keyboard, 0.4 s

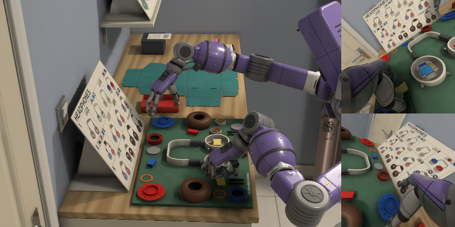R -49 910 1688, 0 100 0, -81 0 -58, 96, tips 16 -12 123, 24 106 124, 7 106 126, -10 40 66. L 128 956 1307, 0 100 0, 100 0 1, 20, tips 16 -23 107, 17 -71 108, 6 -43 74, -10 -40 66. Base. Camera 988, -1 48 87, 100 3 0

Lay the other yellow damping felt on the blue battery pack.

L> d1 f10 w1 x1
